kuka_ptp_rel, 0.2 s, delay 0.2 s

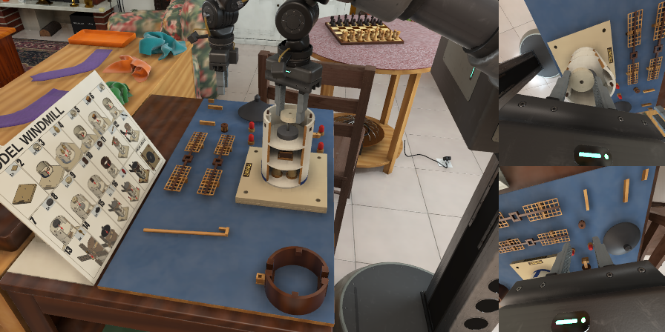R joints 102 5 -130 51 -65 34 -43, 676 -192 163, 0 0 -100, 3 -100 0, 40. L joints 115 7 -109 107 -68 19 -110, 465 55 235, -1 1 -100, 87 -49 -1, 43. Torso joints 756. Base. Camera 432 808 661, 13 -78 -61, -99 -17 1

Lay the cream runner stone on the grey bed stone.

R: PTP_REL {A1 0.02, A2 0.12, A3 0.06, A4 0.15, A5 0.02, A6 -0.09, A7 0.02}
L: PTP_REL {A1 -0.75, A2 -0.95, A3 -0.17, A4 -0.58, A5 0.21, A6 -0.85, A7 0.62}
L: GRIP(33.2)
